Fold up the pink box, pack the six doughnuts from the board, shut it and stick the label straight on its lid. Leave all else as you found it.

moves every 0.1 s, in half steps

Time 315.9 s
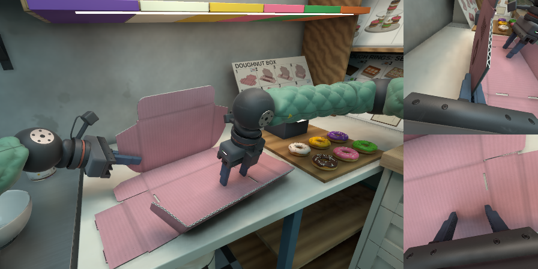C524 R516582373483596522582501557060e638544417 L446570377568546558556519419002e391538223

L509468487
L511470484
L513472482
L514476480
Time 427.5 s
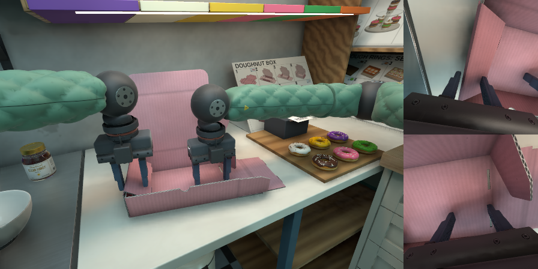C524 R501583371498600501596502530070e623544405 L452571350498600499598502519048e382505255

L501502498500500500485
L501498498
R501498498
hold
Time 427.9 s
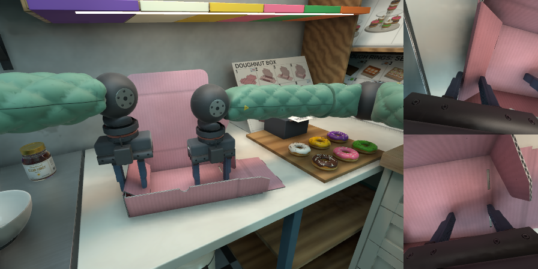C524 R501583371498600501596502530070e623544405 L453571350498600499598502519036e382505255

hold
hold
hold
R504476497500506500496 L501498498500500500497
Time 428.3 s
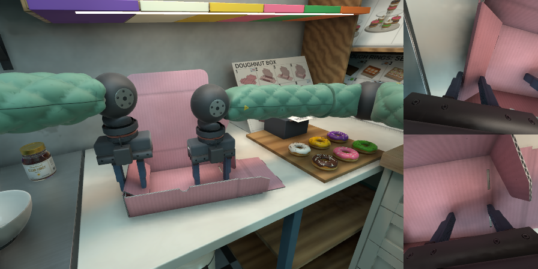C524 R501583371498600501596502530070e623544405 L452571350498600499598502519035e382505255

R504454497500512500486
R501428498500520500500
R502418496500526500494
R510432494500530500500
